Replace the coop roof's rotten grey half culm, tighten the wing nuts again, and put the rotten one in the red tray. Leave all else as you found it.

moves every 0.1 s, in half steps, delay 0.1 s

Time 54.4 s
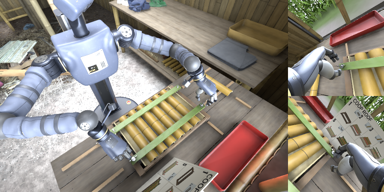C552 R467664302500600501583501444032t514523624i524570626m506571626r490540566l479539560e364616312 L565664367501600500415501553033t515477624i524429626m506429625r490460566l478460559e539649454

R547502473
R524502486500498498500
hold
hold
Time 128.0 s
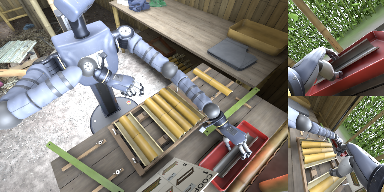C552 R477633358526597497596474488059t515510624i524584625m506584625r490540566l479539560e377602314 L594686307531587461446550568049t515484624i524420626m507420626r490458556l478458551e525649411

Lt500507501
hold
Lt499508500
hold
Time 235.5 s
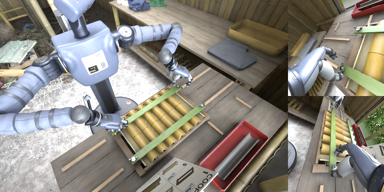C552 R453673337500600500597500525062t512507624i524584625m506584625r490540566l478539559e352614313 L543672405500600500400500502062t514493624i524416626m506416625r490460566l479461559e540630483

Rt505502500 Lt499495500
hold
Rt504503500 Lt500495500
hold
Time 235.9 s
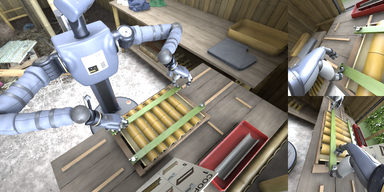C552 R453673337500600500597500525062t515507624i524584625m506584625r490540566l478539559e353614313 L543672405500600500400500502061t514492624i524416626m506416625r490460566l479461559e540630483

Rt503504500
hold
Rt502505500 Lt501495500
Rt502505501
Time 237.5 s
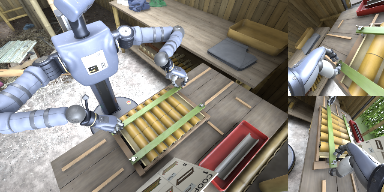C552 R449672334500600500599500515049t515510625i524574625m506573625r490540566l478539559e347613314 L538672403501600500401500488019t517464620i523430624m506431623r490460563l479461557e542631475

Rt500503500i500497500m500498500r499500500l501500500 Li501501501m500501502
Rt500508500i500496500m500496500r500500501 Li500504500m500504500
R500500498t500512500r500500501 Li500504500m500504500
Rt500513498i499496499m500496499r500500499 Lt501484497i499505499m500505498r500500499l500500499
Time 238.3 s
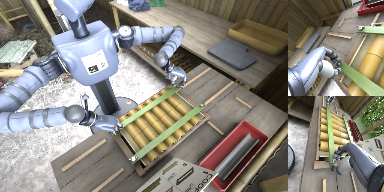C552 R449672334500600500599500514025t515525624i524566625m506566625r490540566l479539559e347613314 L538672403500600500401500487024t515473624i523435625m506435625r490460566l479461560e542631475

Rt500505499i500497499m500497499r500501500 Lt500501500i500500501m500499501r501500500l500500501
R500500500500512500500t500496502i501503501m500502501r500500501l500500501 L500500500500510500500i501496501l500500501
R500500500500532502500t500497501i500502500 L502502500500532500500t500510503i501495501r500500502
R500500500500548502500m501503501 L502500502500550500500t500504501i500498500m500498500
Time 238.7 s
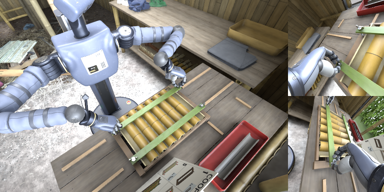C552 R448672334500600500599500511018t515531624i524563625m506564625r490540566l479540559e347613314 L538672403500600500401500490018t515469624i523436625m506436625r491460565l479461559e542631475

R502500500500556500500 L502498502500556500500t500501500
R502500500500556500500 L502498500500558500500t500499500
R502500500500556500500m499499500e527492494 L502500498500558500500t500499500
R502500500498556500500t501501500 L502500500500556500500
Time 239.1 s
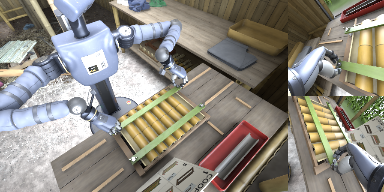C552 R449672334500600501596500473024t514527624i523565625m507567626r490540566l479539560e349613314 L538672403500600501404500529023t515473625i523434625m506435625r490460566l478461560e538626488

R504500499498556500500 L502500500498556500500
R502500498500556500500 L502498500498558500500t499498499
R502500498500556500500m500498499 L502500500498558502500i501501500
R502500498500556500500t501502500 L502500498498556502500
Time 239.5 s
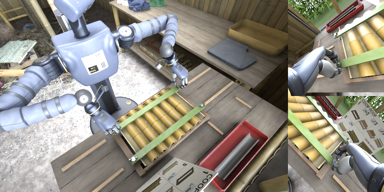C552 R449672334500600500577500437024t515527625i523565625m506567626r490540566l479539560e358612312 L539672403501600501425500566024t516473625i523434625m506434625r490460566l478461560e532620499

R502500498500556500500e559492497 L502498498498556500500
R502500500500556500500 L502498498500558500500i500502500
R502500498498556502500 L500500498500558500500
R502500498500554502500t501503499m499498499 L500500498498556500500t499499500
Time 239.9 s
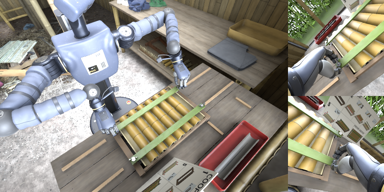C552 R450672333500600500545500411024t514527625i523565625m507566625r490540566l479539560e371611312 L539672403500600501458499591023t515472624i524434626m506434625r490460566l478461560e529616505

R500500498500554500500t502503499e557500508 L500500498498556500500i500502499
R500500498500556500500t503504499e556476512 L500500498500558500500
R500500498500556500500e555458516 L500500498500558500500
R500500498500556502500m500497500e553458519 L500500498500558500500t498498500
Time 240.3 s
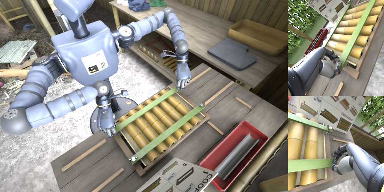C552 R450672333500600500501500400024t513527624i523565625m506567625r490540566l479539560e385607314 L539672402500600500504500600023t516472624i524434625m506434625r490460566l478461560e530617504

R500500498500556502500t504504500e550456522 L498500498500558500500
R500500498498546500500e539462520 L498500498500558500500
R500500500500524500500t505505500 L498500498500558500500i500503499
Rt506505499 L498500498500548500500
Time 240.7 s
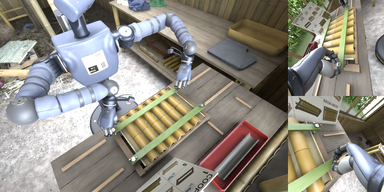C552 R450672332500600500468500405024t512527625i523565625m506567626r490540566l479539560e392601317 L539672402500600500540500592023t516472625i524434625m506434625r490460566l478461560e533620499

Rt507505499m500496498 L498500498500526500500
Rm499495498 Lt496497499
Rt508506499 Li500503500
hold
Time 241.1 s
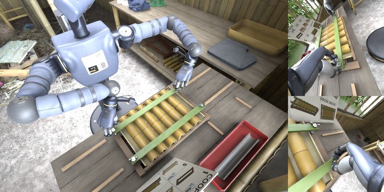C552 R450672333500600500465500406024t513527624i523565625m507567626r490540566l479539560e393601318 L539672401500600500559500581024t517473625i523434625m506434625r490460566l478461560e535622495

Rt508506499
Rt509506499 Lt495496498i501504499
R500500500500492500500m499494498e497484503 L498500502500490500500
R500500500500470500500t510507499e487466505 L498500502500470500500t495495498
R500500502500452498500 L501498504500452500500
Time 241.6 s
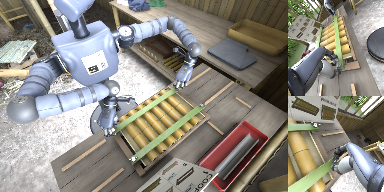C552 R450672333499600501471500404023t514527624i523565625m506566625r490540566l479539560e392597318 L539672401500600500553500585023t515473624i524435625m506434625r490460566l478461560e534621497

R500498502500446498500 L501498504500444500500
R500492500500456500500e464486496 L500492502500454500500t498497500
R502476500500476500500t504504499m500498499 L500476500500476500500t501500501
R502458500500490500500t502496499i500507500m501507500 L502460500500490500500t503511501i500492500m500492500
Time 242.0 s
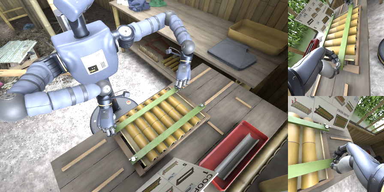C552 R449671333500600500505500400019t520530624i523565625m506562624r490540566l479539560e384594317 L539671402500600500522500598018t511469623i524437625m506434625r490460566l478461560e530617502

R502448498500492500500t501485499i500516500m501518501 L502454500500490500500t503520501i500481501m500483500
R499440494500480500500t496474500i500522500m501526501 L504450499500476500500t502525500i499474500m500477500
R495428487500460500500t494471501i500524500m500527501 L506442499500458500500t501527500i499473500m500475500e496500509
R489420472500448500500t495477500i500518500m500521500 L512438499500444500500t501520500i499484500m500482500
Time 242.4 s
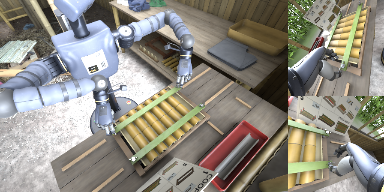C552 R450659332500600500518500402058t519511624i524585626m507584625r490540566l479539560e375588318 L540661402500600500508500600062t514491625i524414626m506414625r490460566l478461560e529617504

R485426452500444500500i500511500e388494503 L520436498500438498500i500490500
R485444442500446500500e396510503 L532444495502438500500t500503500
R487468443500458500500e420520502 L542454495500438500500
R491486459500472500500e449518501 L548466495500444500500
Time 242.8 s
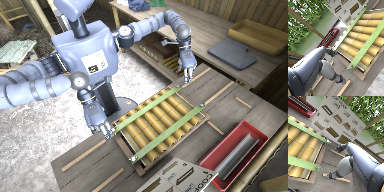C552 R447646324500600500551500414091t515494624i524600626m507600625r490540566l479539560e358588318 L544649402500600500469500595092t515507625i524400626m506400625r490460566l478461560e530617503

R496496480 L542482497500458500500
L528492498500472500500
L512498499
hold
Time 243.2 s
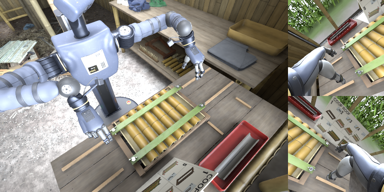C552 R446644318500600500562500421092t515493624i524600626m507600625r490540566l479539560e352591319 L552644401500600500440500580092t515507625i524399626m506400625r490460566l478461560e533619498

hold
hold
hold
hold
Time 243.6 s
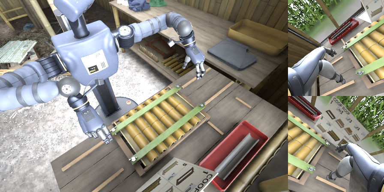C552 R446644318500600500561500421092t515493624i524600626m507600625r490540566l479539560e352591319 L553644401500600500439500579092t515507625i524399626m506400625r490460566l478461560e533619498

hold
hold
hold
hold
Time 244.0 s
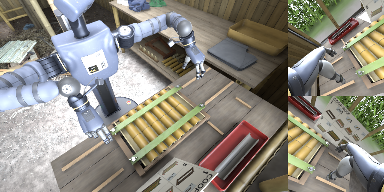C552 R446644318500600500561500421092t515493624i524600626m507600625r490540566l479539560e352591319 L553644401500600500439500579092t515507625i524399626m506400625r490460566l478461560e534619498

hold
hold
hold
hold
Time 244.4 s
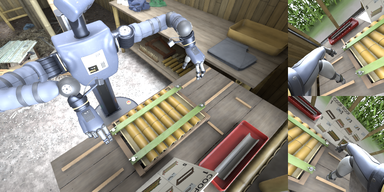C552 R446644318500600500561500421092t515493624i524600626m507600625r490540566l479539560e352591319 L553644401500600500439500579092t515507625i524399626m506400625r490460566l478461560e534619498

done
